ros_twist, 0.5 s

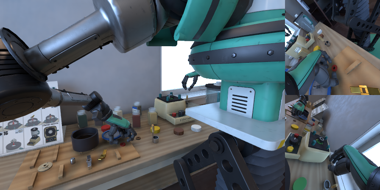R 539 -271 150, 12 24 -96, 42 87 26, 10, tips 15 35 124, 21 59 125, 4 60 125, -12 60 122, -27 62 109. L 307 258 5, 0 0 -100, 11 99 0, 20, tips 17 -23 107, 17 -71 107, 7 -44 74, -10 -41 66, -21 -39 60. Base. Camera -214 372 343, 90 -36 -24, -38 -92 -3

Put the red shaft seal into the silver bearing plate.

right_twist: {linear: {x: 0.000, y: 0.000, z: 0.000}, angular: {x: 0.00, y: 0.00, z: 0.00}}
right_gripper: {position: 0.010}
right_thumb: {thumb_x: 0.000, thumb_y: 0.000, thumb_z: 0.000}
right_index: {index_x: 0.000, index_y: 0.000, index_z: 0.000}
right_middle: {middle_x: 0.000, middle_y: 0.000, middle_z: 0.000}
right_ring: {ring_x: 0.000, ring_y: 0.000, ring_z: 0.000}
right_little: {little_x: 0.000, little_y: 0.000, little_z: 0.000}
left_twist: {linear: {x: 0.001, y: 0.000, z: -0.008}, angular: {x: 0.00, y: 0.00, z: 0.00}}
left_gripper: {position: 0.020}
left_thumb: {thumb_x: 0.000, thumb_y: 0.000, thumb_z: 0.000}
left_index: {index_x: 0.000, index_y: 0.000, index_z: 0.000}
left_middle: {middle_x: 0.000, middle_y: 0.000, middle_z: 0.000}
left_ring: {ring_x: 0.000, ring_y: 0.000, ring_z: 0.000}
left_little: {little_x: 0.000, little_y: 0.000, little_z: 0.000}
cmd_vel: {linear: {x: 0.000, y: 0.000}, angular: {z: 0.000}}
